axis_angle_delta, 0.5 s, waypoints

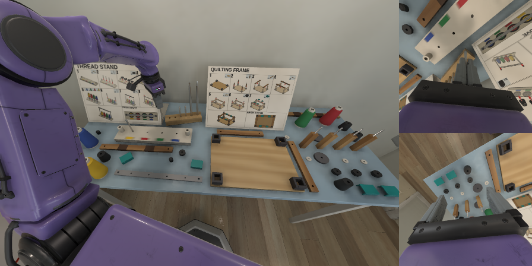R 491 -462 1061, 0 0 -100, 0 100 0, 94. L 538 364 951, 0 0 -100, 55 84 0, 6. Base. Camera 123 24 1342, 61 21 -76, 32 -95 0

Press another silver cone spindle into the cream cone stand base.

right position: 0.0 0.0 0.0; rotation: -0.50 -0.87 0.04 0.1
left position: -7.7 5.4 -2.3; rotation: 0.04 0.99 0.10 0.3; gripper: 0.0
base: 0.0 0.0 0.0
